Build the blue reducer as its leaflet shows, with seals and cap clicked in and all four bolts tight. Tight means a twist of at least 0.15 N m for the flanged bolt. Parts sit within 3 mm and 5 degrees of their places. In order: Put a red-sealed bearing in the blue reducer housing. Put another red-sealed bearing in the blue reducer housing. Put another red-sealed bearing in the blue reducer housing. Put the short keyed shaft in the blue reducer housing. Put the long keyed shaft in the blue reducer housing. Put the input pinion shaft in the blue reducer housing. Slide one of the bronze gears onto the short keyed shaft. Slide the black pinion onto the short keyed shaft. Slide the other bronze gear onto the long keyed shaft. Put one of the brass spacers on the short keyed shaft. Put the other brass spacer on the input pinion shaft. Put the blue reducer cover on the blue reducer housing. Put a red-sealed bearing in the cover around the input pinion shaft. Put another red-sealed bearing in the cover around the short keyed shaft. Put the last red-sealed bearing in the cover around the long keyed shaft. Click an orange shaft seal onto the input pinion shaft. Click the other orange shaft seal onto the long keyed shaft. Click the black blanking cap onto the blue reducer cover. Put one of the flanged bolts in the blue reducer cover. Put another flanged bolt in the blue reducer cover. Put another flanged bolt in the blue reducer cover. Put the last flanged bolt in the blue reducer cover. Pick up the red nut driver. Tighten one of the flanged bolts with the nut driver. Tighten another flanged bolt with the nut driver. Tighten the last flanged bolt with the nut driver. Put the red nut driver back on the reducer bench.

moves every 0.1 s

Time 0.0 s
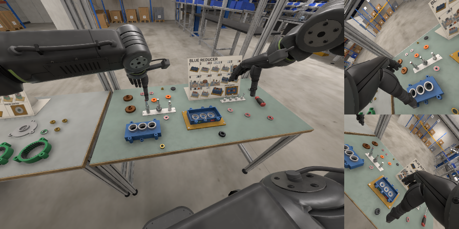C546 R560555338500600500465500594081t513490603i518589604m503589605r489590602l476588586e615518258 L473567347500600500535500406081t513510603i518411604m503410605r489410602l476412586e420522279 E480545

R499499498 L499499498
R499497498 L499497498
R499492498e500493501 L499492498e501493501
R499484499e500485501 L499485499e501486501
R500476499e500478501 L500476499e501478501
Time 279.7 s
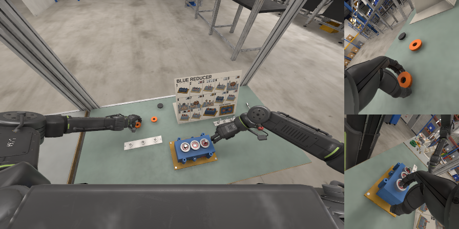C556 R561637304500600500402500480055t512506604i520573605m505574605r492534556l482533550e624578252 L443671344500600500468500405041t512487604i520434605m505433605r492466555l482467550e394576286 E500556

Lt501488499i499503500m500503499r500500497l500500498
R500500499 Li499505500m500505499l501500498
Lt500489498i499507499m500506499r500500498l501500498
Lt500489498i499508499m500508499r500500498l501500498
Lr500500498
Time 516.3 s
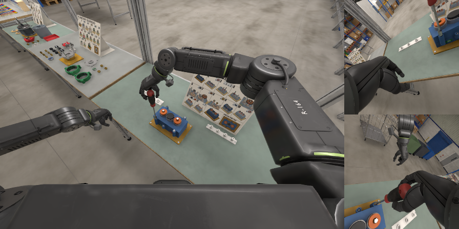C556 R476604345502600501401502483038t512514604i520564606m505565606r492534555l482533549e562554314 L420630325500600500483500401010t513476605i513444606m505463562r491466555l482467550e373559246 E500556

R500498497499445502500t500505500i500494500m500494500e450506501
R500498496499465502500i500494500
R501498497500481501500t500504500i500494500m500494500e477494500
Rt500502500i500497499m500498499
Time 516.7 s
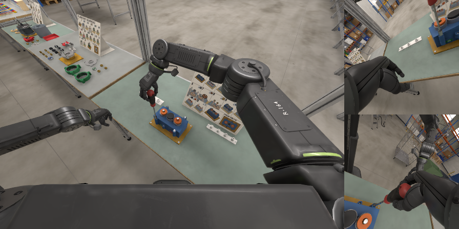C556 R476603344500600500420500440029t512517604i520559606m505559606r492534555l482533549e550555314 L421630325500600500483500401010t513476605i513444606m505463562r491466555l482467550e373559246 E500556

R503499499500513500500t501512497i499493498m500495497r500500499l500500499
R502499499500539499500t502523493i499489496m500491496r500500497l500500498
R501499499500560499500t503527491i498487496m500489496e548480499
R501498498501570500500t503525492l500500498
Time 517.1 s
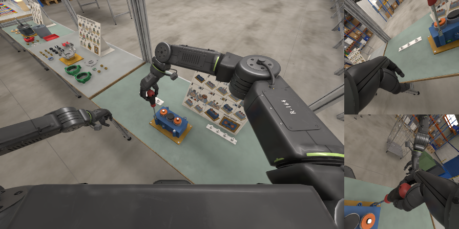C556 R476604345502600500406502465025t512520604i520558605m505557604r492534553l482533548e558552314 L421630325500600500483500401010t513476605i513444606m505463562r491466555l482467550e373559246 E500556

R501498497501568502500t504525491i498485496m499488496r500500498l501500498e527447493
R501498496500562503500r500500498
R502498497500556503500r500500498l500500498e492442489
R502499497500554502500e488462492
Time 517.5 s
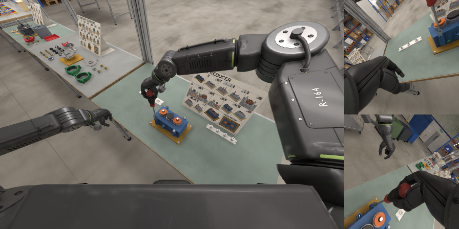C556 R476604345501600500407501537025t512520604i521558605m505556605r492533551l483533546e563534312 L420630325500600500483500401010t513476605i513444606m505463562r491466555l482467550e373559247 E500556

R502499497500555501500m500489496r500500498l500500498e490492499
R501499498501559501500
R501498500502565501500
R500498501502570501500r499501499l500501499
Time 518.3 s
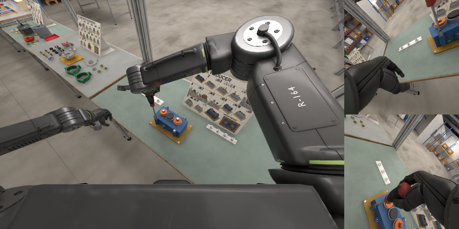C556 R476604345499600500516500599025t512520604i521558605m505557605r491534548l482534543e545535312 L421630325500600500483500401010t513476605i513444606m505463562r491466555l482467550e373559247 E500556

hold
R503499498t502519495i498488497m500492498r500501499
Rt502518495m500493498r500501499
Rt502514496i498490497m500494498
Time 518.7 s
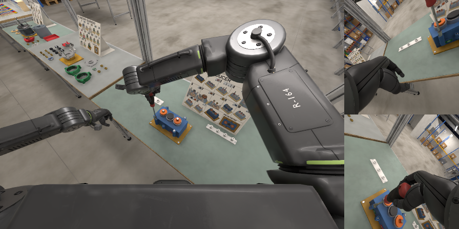C556 R476604345500600500522500597025t512520604i521558606m505557605r491535547l482535543e543536312 L421630325500600500483500401010t513476605i513444606m505463562r491466555l482467550e373559247 E500556

R500499499500498500500t501506499i499496499m500498499
R501499499500496500500t500500499i500501500m500500499r500499500e504504501
R502499499500495500500t500499500m500501500e506506502
R502499498500492500500t500499500i500502500m500502500
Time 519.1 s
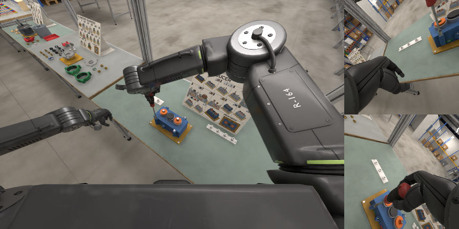C556 R476604345500600500519500598029t512517604i521559606m505558605r492535547l482535543e544536312 L421630325500600500483500401010t513476605i513444606m505463562r491466555l482467550e373559247 E500556

R502499498500476500500t500499500i500502500m500503500
R501500499500456500500t500496500i500505500m500505500r500500501l500500501
R501500499499441501500t500497500
R502499499499433501500m500503500r500499505l500498504
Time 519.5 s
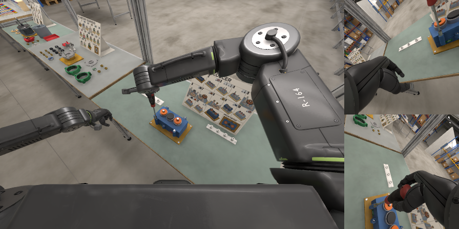C556 R476604345501600500481501598036t512514604i521564606m505563605r492535548l482535544e554537313 L421630325500600500483500401010t513476605i513444606m505463562r491466555l482467550e373559247 E500556

R502499498500431501500r500499503l500499503e542508499
R502499499501430501500l501498503
R501498499501432502500r500501503l501499502
R500497501500434503500l501499502
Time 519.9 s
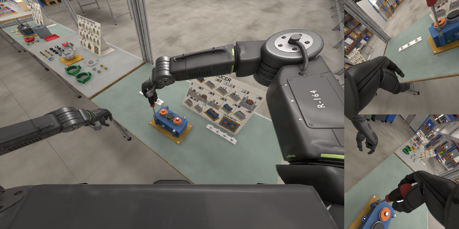C556 R476604344503600499417502556038t512514604i521565606m505564605r492534552l482532548e565540313 L420630325500600500483500401010t513476605i513444606m505463562r491466555l482467550e373559247 E500556

R500497501500434503500r500501503
R501498500499432503500r500500502l500500501
R501499499499431503500e466537504
R500499498499430502500t501501500i499497499r500499501l500501501e447520503
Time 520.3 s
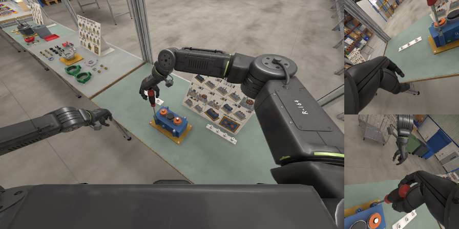C556 R476604345502600500400502495038t512514604i521565606m505564605r492535555l482532549e562554314 L420630325500600500483500401010t513476605i513444606m505463562r491466555l482467550e373559247 E500556

R499499497499443503500t501506500i499494499m500496500
R499498496499463502500t500510500i500495500e463499499
R500498497500481501500t500504500i500496500m500496500e478495499
R502498498500491500500t500497500i500501500m500496500
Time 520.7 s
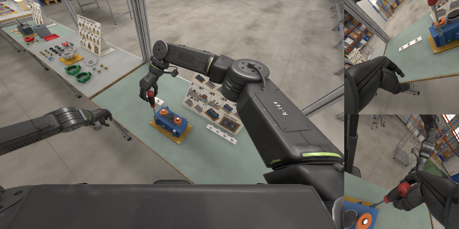C556 R476604344499600500421499439030t512519604i520562606m505560605r492534556l482533550e550556314 L421630325500600500483500401010t513476605i513444606m505463562r491466555l482467550e373559246 E500556

R503499499501511499500m500496500e508493501
R502499499500536499500t500501500i500499500m500498500
R502500499500557499500t501513498i499493499m500497499r500500499l500500499
R502499498500569501500t502522495i499489498m500493497r500500497l500500498
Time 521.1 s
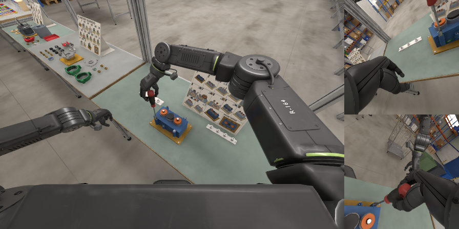C556 R476604345502600501407502463026t513519604i520560605m505557605r492534555l482533550e557552314 L421630325500600500483500401010t513476605i513444606m505463562r491466555l482467550e373559246 E500556

R502498497501568502500t502526491i499487496m500489495e529448493
R501498496501563503500t503523492r500500497l501500498
R501498497500557503500t503524492i498486497m499488496l501501498e492439489
R501498496499555502500r500500498e487461492
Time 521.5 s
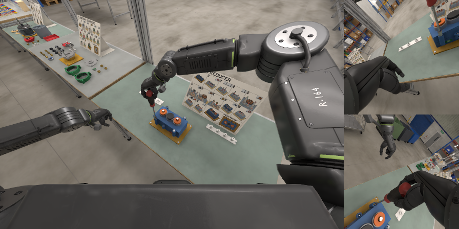C556 R476604345502600500406501535023t512522604i521558605m505556604r492534552l482533547e562534312 L420630325500600500483500401010t513476605i513444606m505463562r491466555l482467550e372559246 E500556

R501498497500555502500r500500498l500500498e490489498
R501498499501558501500i498487496r500500498l500500498e487504502
R501498501502564501500
R500498501502569501500t504522492i499488496m500490496r500501498l500500498e458502501
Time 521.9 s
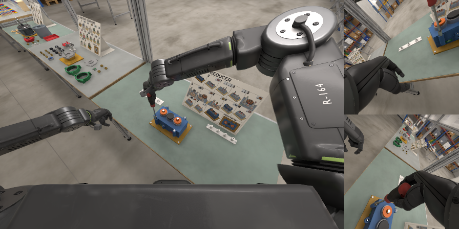C556 R477604344501600498439502579022t512522604i520558605m504555605r492534550l482534545e558531311 L421630325500600500483500401010t513476605i513444606m505463562r491466555l482467550e373559247 E500556

R499498499502573500500l500501498e450509501
R499498498502565499500t503522493m500491496e453516501
R500498497502544499500m500490496r499501499
hold
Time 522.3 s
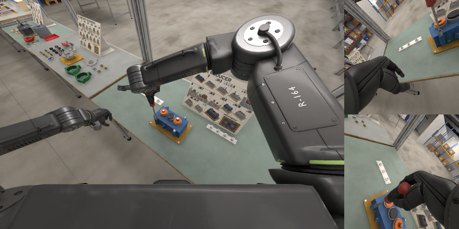C556 R476604345499600499515501599023t512522604i520558605m505555605r492535548l482535543e545535312 L421630325500600500483500401010t513476605i513444606m505463562r491466555l482467550e373559247 E500556

hold
hold
R502499498500501500500
hold
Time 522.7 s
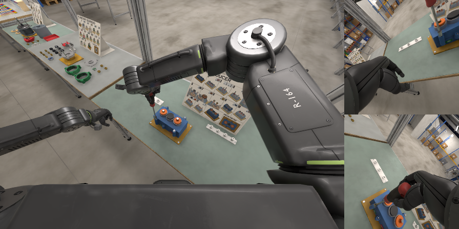C556 R476604344500600500522500598023t512521604i520558605m505555605r491535548l482535543e543536312 L421630325500600500483500401010t513476605i513444606m505463562r491466555l482467550e373559247 E500556

Rt503519494i498490497m500492497r500501499
R501499499500499500500t501508498i499496499m500497499
R502499499501497500500t500499500i500501500m500501500r500499500e503504501
R502499499501495500500t500499500m500501500r500499501e505506502
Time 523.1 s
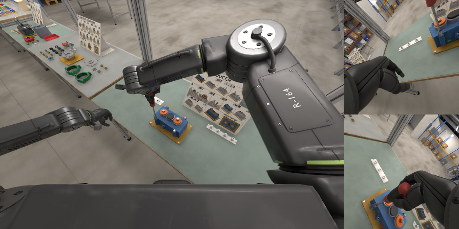C556 R476604344500600500521500598025t512520604i520559605m505556605r491536547l482535543e544536312 L421630325500600500483500401010t513476605i513444606m505463562r491466555l482467550e373559247 E500556

R502499499500493500500t500499500i500501500m500501500
R501499499500478500500t500498500i500502500m500502500
R501499499500458500500t500495500i500505500m500504500
R501499499500442500500t500495500i500505500m500506500r500500503l500498502
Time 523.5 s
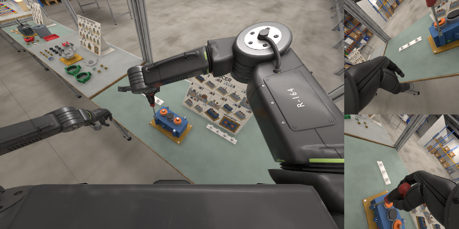C556 R476604345500600500500500600031t512517604i520562605m505559605r491535548l482535543e549537313 L421630325500600500483500401010t513476605i513444606m505463562r491466555l482467550e373559247 E500556

R502499499500433501500i500503500r500499503l500499504
R502499498500431501500t501499500i499500500l500499503
R502499499500432501500i500499500r500498503
R501498499500433502500l501499504
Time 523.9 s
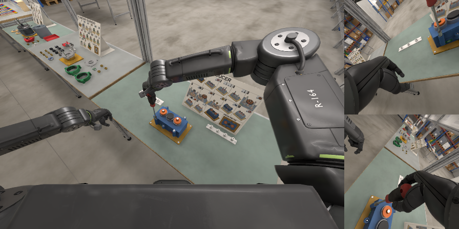C556 R476604344502600499431502573037t513514604i520564605m505564605r491533551l482533546e563539313 L421630325500600500483500401010t513476605i513444606m505463562r491466555l482467550e372559247 E500556

R500498500500435502500r500500502
R500498501500435503500r500500502
R500498500500433503500
R501499499499431503500r500500501e469537504
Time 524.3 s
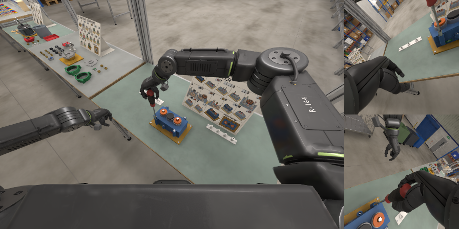C556 R476604345503600500400503508037t513514604i520564605m505564605r492533554l482532550e565550313 L420630325500600500483500401010t513476605i513444606m505463562r491466555l482467550e373559247 E500556

R501499498499430503500r500501501e452524503
R500498497499440503500t500505500i500495500m501495500e449509501
R499498497499459502500
R500498497500477501500i500495500m500495500e473495500
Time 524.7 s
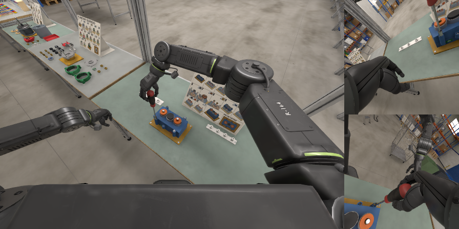C556 R476604344500600500417500444030t513517604i520560605m506560605r492534555l482532550e552556314 L421630325500600500483500401010t513476605i513444606m505463562r491466555l482467550e373559246 E500556

R501499498501488500500t500504500i500495500m500495500
R503499499501506500500i499498500m500499500e504491501
R502499499501531499500t501512498i499495499m500496499r500500498l500501499
R502500499500554499500t501519495i499492498m499493497l500500498
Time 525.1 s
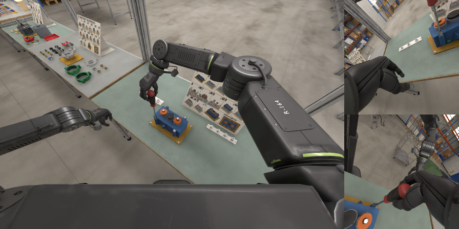C556 R476604345500600500416500445026t513519605i520558606m506558605r492534555l482533550e552553314 L421630325500600500483500401010t513476605i513444606m505463562r491466555l482467550e373559246 E500556

R502499499500568500500t502520494i499491497m499491496r500500497l501500498
R502499498500569502500t502521493i498489497m500490496l501500498
R501498497500564503500t503523492i498488496m500490496r500500498l501500498e512441491
R501498497500558503500r500500498l500500498e494438489
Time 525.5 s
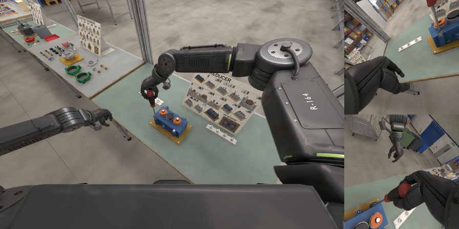C556 R476604345502600500401502516024t513521604i520558605m505557605r492534552l483533547e564541313 L420630325500600500483500401010t513476605i513444606m505463562r491466555l482467550e372559247 E500556

R501499496500555502500m500489496r500500498l500500498e485454491
R501499497500554501500r500500498l500500498e488481496
R501499498501557501500e488501501
R501498500502563501500t502523492r500501498l500501498
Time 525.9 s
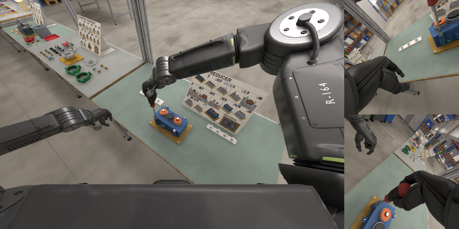C556 R477604344501600498429502571023t513521604i520558605m506557604r492533549l482533545e561530311 L421630325500600500483500401010t513476605i513444606m505463562r491466555l482467550e373559247 E500556

R501498501502569501500
R499498500502572500500
R499498498502568500500e451515501
R500498497502549499500m499490496r500501499l500501499
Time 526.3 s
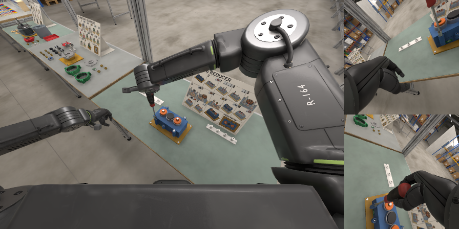C556 R476604345499600499499501600023t512521604i520558605m506557605r492534548l482534543e548533311 L420630325500600500483500401010t513476605i513444606m505463562r491466555l482467550e373559246 E500556

hold
hold
hold
Rr499501500
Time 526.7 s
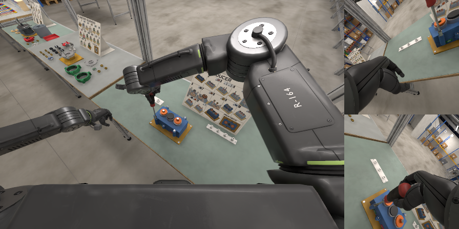C556 R476604344500600500522500598023t512522604i520558605m505557605r492535547l482535543e543535311 L421630325500600500483500401010t513476605i513444606m505463562r491466555l482467550e373559247 E500556

hold
hold
hold
R501498499
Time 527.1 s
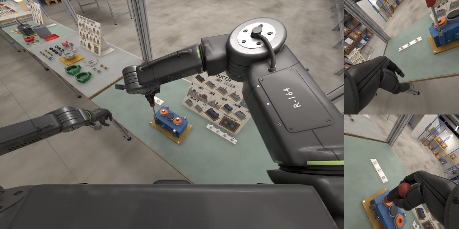C556 R476604344500600500522500598023t512522604i520558605m505557605r491536547l482535542e543535311 L421630325500600500483500401010t513476605i513444606m505463562r491466555l482467550e373559246 E500556

hold
hold
R501498499500498500500t502516495i499491498m500493498
R501499499500496500500t500505499i500497499m500498499e504506502
R501499499500495500500t500499500i500501500m500501500e506510503
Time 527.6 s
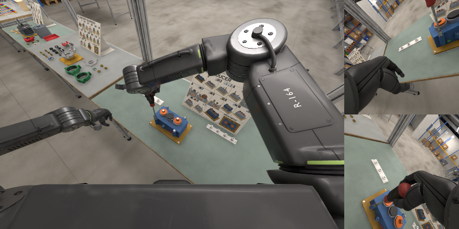C556 R476604345500600500520500598025t512520604i520558605m505558605r491536547l482535542e544535312 L421630325500600500483500401010t513476605i513444606m505463562r491466555l482467550e373559247 E500556

R501500499500491500500t500499500i500501500m500501500e510509503
R501499499500474500500t500499500i500502500m500502500
R501499499500455501500t500498500i500502500m500502500
R502499498500440501500t500495500i500505500m500505500r500500501l500500501e548500501
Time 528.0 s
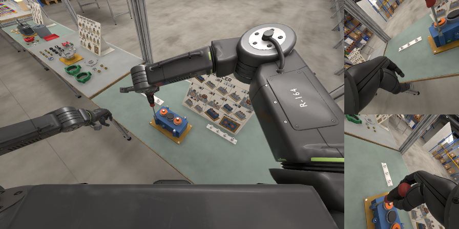C556 R476604345500600499488501599030t512518604i520561605m505560605r491536547l482535543e550537313 L421630325500600500483500401010t513476605i513444606m505463562r491466555l482467550e373559247 E500556

R503499498500433501500i500504500m500504500l500499503
R503499498500431501500i500502500r500498505l500498505
R502499499500432501500r500499503l500499503
R501498500501434502500r501498504
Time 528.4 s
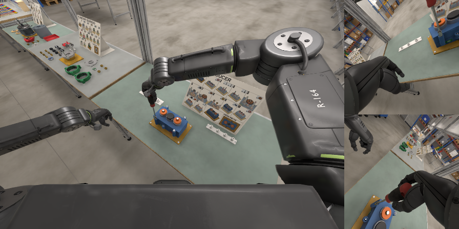C556 R476604344502600499429502570037t512514604i520564605m505564605r491534551l481533547e563539313 L420630325500600500483500401010t513476605i513444606m505463562r491466555l482467550e373559247 E500556

R500498501501435503500l501500501
R500498501500435503500r500499503
R500498500500433503500r500501503l501500503
R500499498499431502500r500500501l500500501e465534504
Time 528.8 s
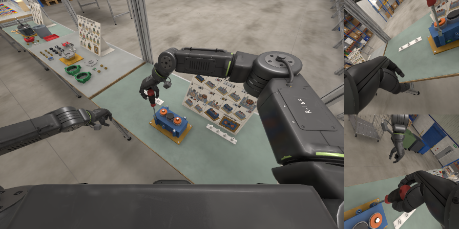C556 R476604345502600501400502495037t512514604i520564605m505564605r492534555l482533549e565551313 L420630325500600500483500401010t513476605i513444606m505463562r491466555l482467550e373559246 E500556

R500499497499430502500t500501500i500499500r500500501l500500502e449520502
R499498497499443502500t500505500i500495500m500496500e448507501
R499498497499463502500
R501498497499480501500t500504500i500495500m500496500e478495498
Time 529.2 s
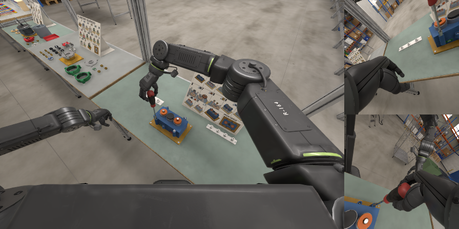C556 R476604345500600500420500440031t512517604i520561605m505560605r492533555l482533550e551556314 L421630325500600500483500401010t513476605i513444606m505463562r491466555l482467550e373559246 E500556

R502498498500490500500t500499500i499500500m500496500
R503499499500511500500m500496500
R502500499501537499500m500496500
R502500499501558499500t501510498i500495499m500498499l500500499e549480499
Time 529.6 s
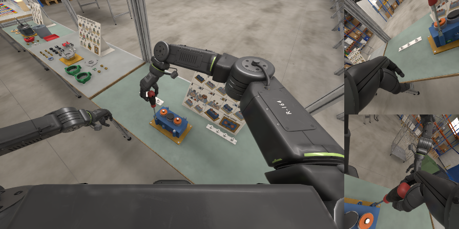C556 R476604345501600501411501455030t512516604i519561605m505556605r492533555l482533550e553554314 L421630325500600500483500401010t513476605i513444606m505463562r491466555l482467550e373559246 E500556

R502499498501569500500t502519496i499490498m500495498r500500498l500500498
R501498497500568502500t503527492i499486497m500491496e528447493
R501497496500562503500t503524492i498485496m500490496r500500497l501500498
R501498497500557503500t503523492i498482495m500491497l501500498e491440489
